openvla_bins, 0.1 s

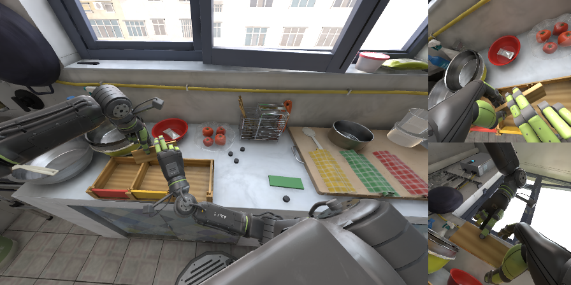R -194 31 543, -40 -39 83, -13 -87 -47, 82, tips 16 -2 125, 24 95 126, 6 95 126, -10 40 66, -21 39 59. L -247 27 531, 12 87 47, 37 40 -84, 3, tips 14 -36 124, 26 -54 126, 7 -55 125, -10 -42 56, -22 -42 51. Base. Head -25 45. Camera 613, 0 -71 -71

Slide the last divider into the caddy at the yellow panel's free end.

131 128 126 128 128 128 219 128 128 128 128 128 128 128 128 128 128 128 128 128 128 128 128 128 128 128 128 128 0 128 128 128 128 128 128 128 128 128 128 128 128 128 128 128 128 128 128 128 128
